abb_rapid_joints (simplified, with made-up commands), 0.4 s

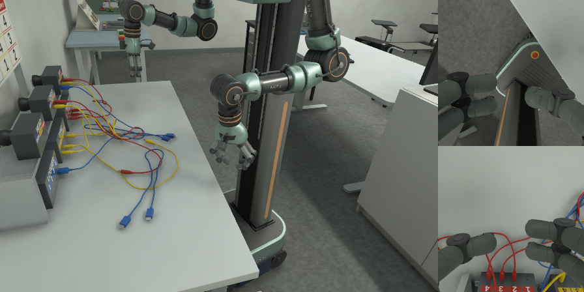R joints -14 12 124 12 -105 -75, 351 -268 168, 8 0 -100, 14 99 1, 24, tips 0 -21 129, 12 20 130, -12 20 131. L joints -23 13 113 11 -97 130, 257 297 69, -14 3 -99, 56 -82 -10, 24, tips 0 21 129, 12 -20 131, -12 -20 130. Torso joints 887. Base. Camera 690 867 580, -47 -71 -53, -85 53 5
T_ROB_R: MoveAbsJ [-13.8,12.0,123.9,12.1,-104.7,-75.1], v10, fine, tool0;
T_ROB_R: g_MoveTo 24.2;
T_ROB_R: Set_thumb [0.0,-21.2,129.2];
T_ROB_R: Set_index [11.5,20.0,130.1];
T_ROB_R: Set_middle [-11.5,20.1,130.5];
T_ROB_L: MoveAbsJ [-23.3,12.8,112.9,10.8,-97.1,129.7], v10, fine, tool0;
T_ROB_L: g_MoveTo 23.5;
T_ROB_L: Set_thumb [0.0,20.8,129.2];
T_ROB_L: Set_index [11.5,-19.8,130.5];
T_ROB_L: Set_middle [-11.5,-19.9,130.3];
Set_torso [886.7];
Set_base [0.0,0.0,0.0];

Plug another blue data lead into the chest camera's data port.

T_ROB_R: MoveAbsJ [-14.0,12.1,124.1,12.2,-104.6,-75.0], v300, fine, tool0;
T_ROB_R: g_MoveTo 24.1;
T_ROB_R: Set_thumb [0.0,-21.7,129.5];
T_ROB_R: Set_index [11.5,19.8,130.0];
T_ROB_R: Set_middle [-11.5,20.7,130.7];
T_ROB_L: MoveAbsJ [-23.4,12.8,113.0,10.7,-97.1,129.7], v300, fine, tool0;
T_ROB_L: g_MoveTo 23.7;
T_ROB_L: Set_thumb [0.0,21.4,128.9];
T_ROB_L: Set_index [11.5,-19.8,130.6];
T_ROB_L: Set_middle [-11.5,-20.3,130.4];
Set_base [-16.2,-32.6,-9.4];
